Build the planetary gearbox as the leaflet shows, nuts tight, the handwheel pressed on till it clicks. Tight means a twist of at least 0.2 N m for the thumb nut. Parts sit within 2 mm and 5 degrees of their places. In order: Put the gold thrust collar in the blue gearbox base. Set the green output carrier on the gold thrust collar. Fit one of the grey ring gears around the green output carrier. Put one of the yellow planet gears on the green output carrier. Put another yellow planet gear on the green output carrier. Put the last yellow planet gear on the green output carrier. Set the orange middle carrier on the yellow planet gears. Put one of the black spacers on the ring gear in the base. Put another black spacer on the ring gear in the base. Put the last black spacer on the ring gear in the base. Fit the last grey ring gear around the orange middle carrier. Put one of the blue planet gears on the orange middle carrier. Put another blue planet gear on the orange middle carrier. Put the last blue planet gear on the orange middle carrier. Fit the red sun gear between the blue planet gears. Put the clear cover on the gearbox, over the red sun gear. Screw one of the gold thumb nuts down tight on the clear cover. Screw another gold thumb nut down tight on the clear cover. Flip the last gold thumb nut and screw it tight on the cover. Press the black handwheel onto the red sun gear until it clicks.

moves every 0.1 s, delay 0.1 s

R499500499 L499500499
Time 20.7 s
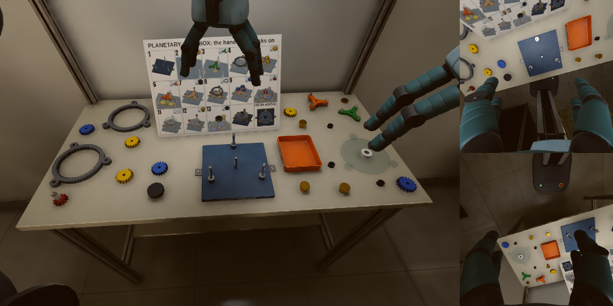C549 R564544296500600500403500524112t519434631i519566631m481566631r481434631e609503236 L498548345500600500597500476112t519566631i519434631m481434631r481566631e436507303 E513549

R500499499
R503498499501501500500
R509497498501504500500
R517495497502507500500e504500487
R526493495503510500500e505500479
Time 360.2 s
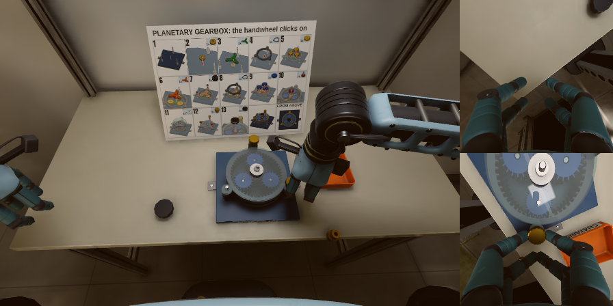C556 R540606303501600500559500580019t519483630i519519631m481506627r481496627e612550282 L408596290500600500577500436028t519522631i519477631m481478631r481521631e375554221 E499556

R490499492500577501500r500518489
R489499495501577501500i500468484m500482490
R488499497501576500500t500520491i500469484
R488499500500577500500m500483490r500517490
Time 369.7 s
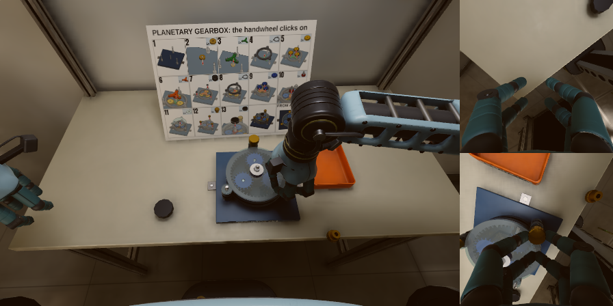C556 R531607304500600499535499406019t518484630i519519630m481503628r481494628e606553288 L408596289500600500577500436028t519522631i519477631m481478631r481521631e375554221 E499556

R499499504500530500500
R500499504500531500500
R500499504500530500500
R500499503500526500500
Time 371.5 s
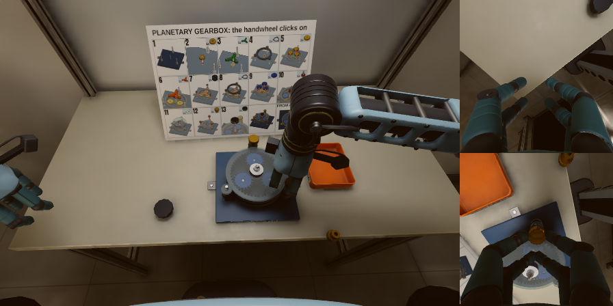C556 R531607308500600499466500406019t518484630i519519630m481503628r481494628e605555288 L408596289500600500577500436028t519522631i519477631m481478631r481521631e375554221 E499556

R500499500
hold
Rt501527486i499458471
R500499499
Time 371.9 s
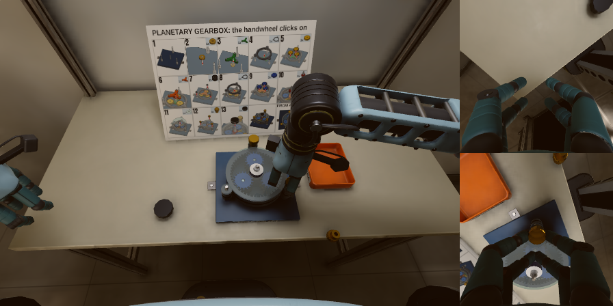C556 R531607308500600499459499409019t518484630i519519630m481503628r481494628e605555288 L408596289500600500577500436028t519522631i519477631m481478631r481521631e375554221 E499556

hold
Rt501521490i499466480m500473480r500527481
Rt500508498i500487496m500490495r500510495
R500498499t500499500i500501500m500501500r500499500
Rt500497500i500503500m500503500r500497500
R500497499t500495500i500505500m500505500r500495500
R501491499t501490500i500510500m500518501r500485501
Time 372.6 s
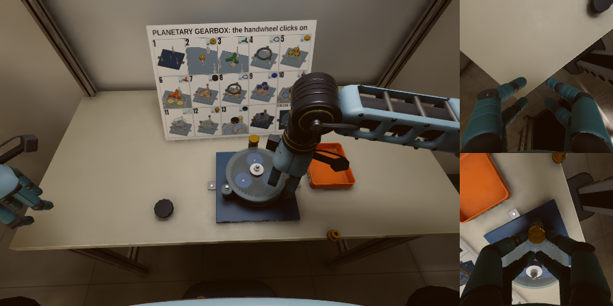C556 R532606308500600499458499409025t518480630i519521631m481506629r481491629e605555288 L408596290500600500577500436028t519522631i519477631m481478631r481521631e375554221 E499556

R503485496500502499500t501490500m500519502r500485502
R513482487499511496500t501496500i500503500r500487502
R523482476496522493500i500499500m500509501e512489491
R534486466493534490500r500496501e519490484
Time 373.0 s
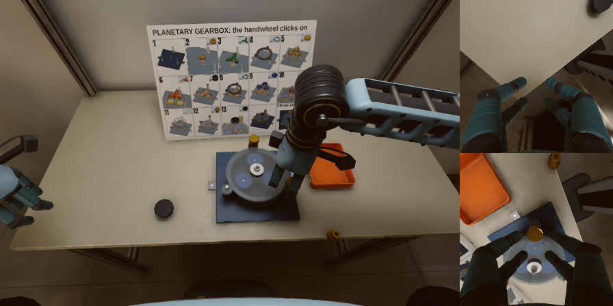C556 R533602306502600499453500412041t519472631i519529631m481523630r481477631e606553288 L408596289500600500577500436028t519522631i519477631m481478631r481521631e376554221 E499556

R540491460490543489500e522492478
R544498457487548489500m500502500e527494470
R545502456485550489500r500499500e531498462
R544508457484549491500e532500454
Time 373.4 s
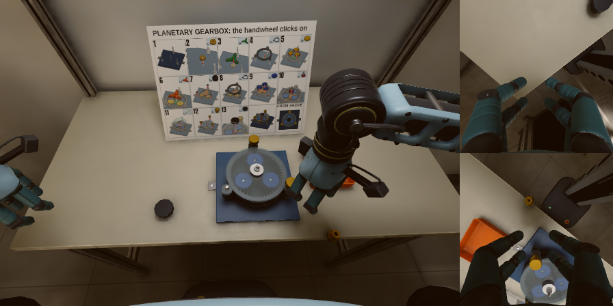C556 R546600294509599486419499442037t519473631i519527631m481526631r481474631e613550282 L408596290500600500577500436028t519522631i519477631m481478631r481521631e376554221 E499556

R542514460484547493500e532499447
R535522466486538496500
R526526475490528497500
R515525484494516499500
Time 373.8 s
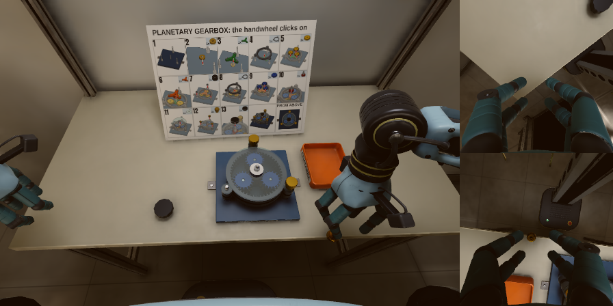C556 R558604281504594466401500488037t519473631i519527631m481527631r481474631e623550266 L408596290500600500577500436028t519522631i519477631m481478631r481521631e375554222 E499556

R507521492497508499500
R503513497
hold
hold
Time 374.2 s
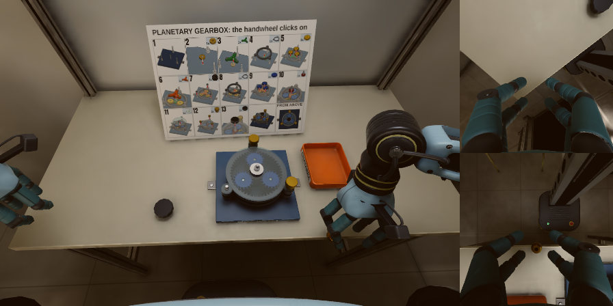C556 R561610279501593462400500498037t519473631i519527631m481527631r481474631e625551260 L408596290500600500577500436028t519522631i519477631m481478631r481521631e375554222 E499556

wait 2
R500503499
R500508499
R500515498
R501521498
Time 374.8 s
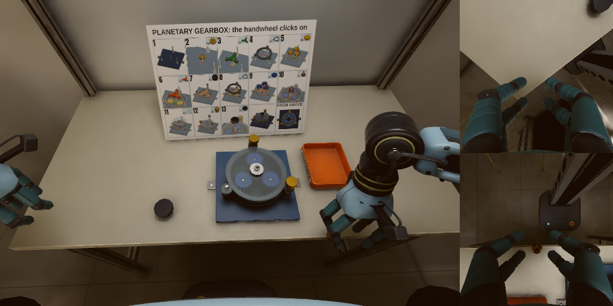C556 R561611279501593462400501498037t519473631i519527631m481527631r481474631e625551260 L408596290500600500577500436028t519522631i519477631m481478631r481521631e375554222 E499556

R501524498
R501522499
R500517499
R500511499
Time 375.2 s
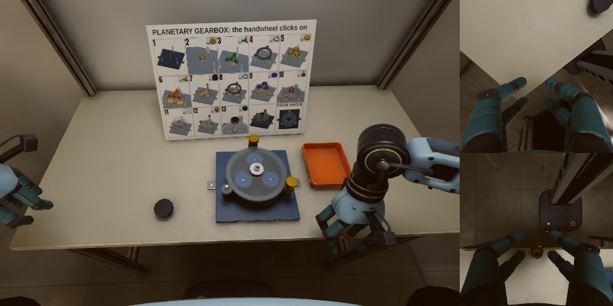C556 R561619278501593462400501498037t519473631i519527631m481527631r481474631e624553260 L408596290500600500577500436028t519522631i519477631m481478631r481521631e375554222 E499556

R500507499
hold
hold
hold
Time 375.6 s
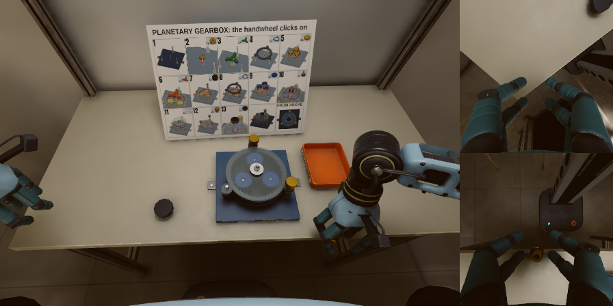C556 R561622278501593462400501498037t519473631i519527631m481527631r481474631e624554261 L408596290500600500577500436028t519522631i519477631m481478631r481521631e375554222 E499556

hold
Rt500504500i500496500m500496500r500506499
hold
Ri500496501r500505500
Rt500504500i500496500m500496500r500504500
